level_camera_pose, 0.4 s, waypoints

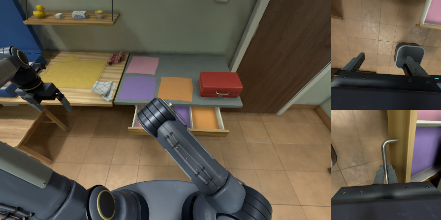R 82 821 415, 1 88 47, 2 -47 88, 10. L -458 463 371, 0 100 0, 100 0 0, 110. Base. Head 0 52. Camera 1536, 0 79 61, 100 0 0
R520705354501588547502453588010 L385616343500600500600500500110 B500500500 E500500

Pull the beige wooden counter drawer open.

R520706351502588547503453588000 L386616343500600500600500500110
